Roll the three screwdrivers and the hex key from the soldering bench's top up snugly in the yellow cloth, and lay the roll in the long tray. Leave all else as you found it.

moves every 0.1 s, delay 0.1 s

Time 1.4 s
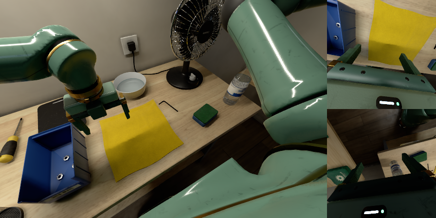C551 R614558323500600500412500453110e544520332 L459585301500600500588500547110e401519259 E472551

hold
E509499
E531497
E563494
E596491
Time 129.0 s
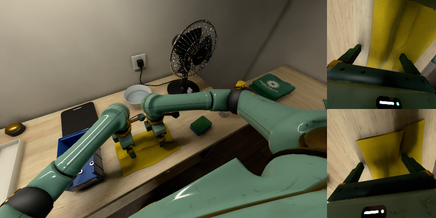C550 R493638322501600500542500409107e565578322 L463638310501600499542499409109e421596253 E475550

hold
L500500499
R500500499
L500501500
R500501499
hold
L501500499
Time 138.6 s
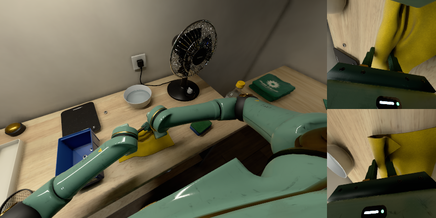C550 R488635332479587544537549421022e572584317 L460635318476582551535557425038e417601244 E475550

R500497501513500506504 L499498500512500506500
R500497500513500506500 L500499500512500506500
R500497500512500506500 L500499500511500506500
R500496499511500505500 L500499500510501506500
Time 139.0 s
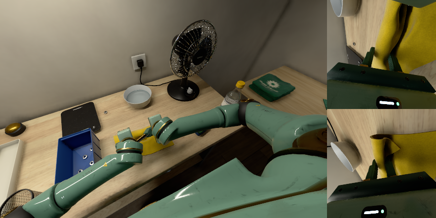C550 R488634332472575560532566432021e575587314 L460634318469569565530572438038e416602242 E475550

R499497500510500504500 L500500500509501505500
R499498501508500504500 L500500500508500505500
R500499500507499504500 L500500499507500504500
R500499499506500503500 L501500499506501504500
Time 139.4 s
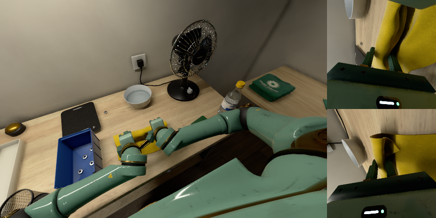C550 R488633332468564570527577442022e576589312 L459633318464557574524582449038e416602241 E475550

R500499499505500502500 L500501500505501503500
R500498500504500502500 L500501500504501502500
R500499500
L500501500500500501500
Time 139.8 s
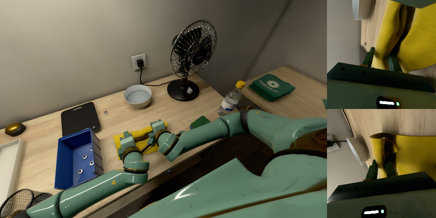C550 R488633332465558574524582448021e577590311 L460633318463550579521587455038e416603240 E475550

hold
R499499500501500500500 L500501500499500501504
L500501500499501501504
hold
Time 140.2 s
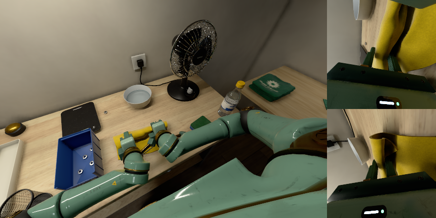C550 R488633332466557574525582448021e576591310 L459633318462550578521587455036e416603240 E475550

hold
hold
hold
R500499500
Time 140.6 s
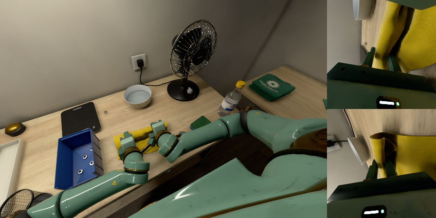C550 R488633332466557574525582448021e576591310 L459633318463550578521587455036e416603240 E475550

hold
hold
hold
hold
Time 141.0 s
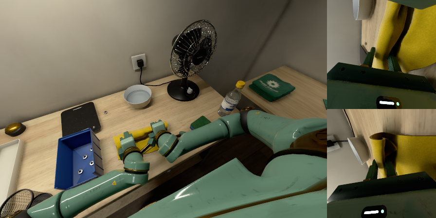C550 R488633332466557574524582448021e576591310 L459633318463550578521587455036e416603240 E475550

hold
hold
hold
hold
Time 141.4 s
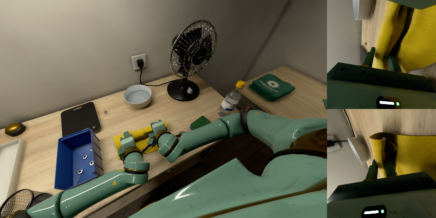C550 R488633332466557574524582448021e576591310 L459633318463550578521587455036e416603240 E475550

R500498501 L500499500
R500497501 L499498500
R499495502 L499497501
R498495503500500500504 L499496503
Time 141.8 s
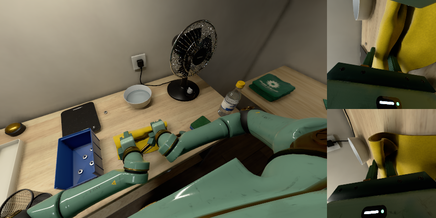C550 R488632332465558574525582448021e576590311 L459633318463550578521587455036e416602240 E475550

R498496505 L498497505
R497497505 L498498506
R497497507 L497498506
R496498507 L497498506e497494506
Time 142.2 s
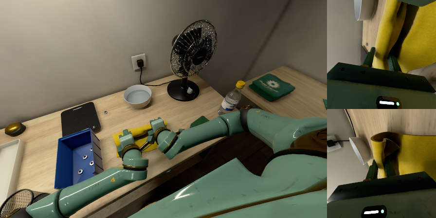C550 R487631334466558574525582448021e576589312 L458631321463550578521587455036e416601242 E475550

R496499506 L497499506
R497500505 L497501505
R498500505 L498501504
R498500505 L497500504
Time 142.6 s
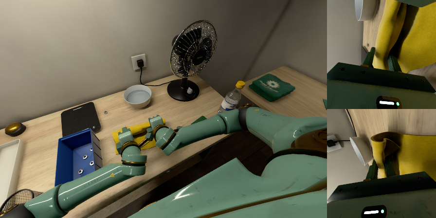C550 R486631337466557574525582448020e575589313 L457632323463550578521587455036e415600244 E475550

R498500503 L498500504
R499501502
L500500500
hold
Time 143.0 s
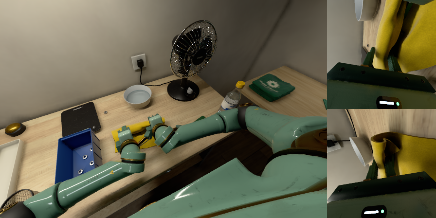C550 R485632339465557574524582448021e574588313 L456632325463550578521587455036e415599244 E475550

hold
hold
hold
hold
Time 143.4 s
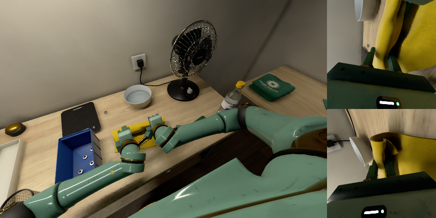C550 R485632339465557574525582448021e574588313 L456632325463550578521587455036e415599244 E475550

R500499500
hold
hold
hold
hold
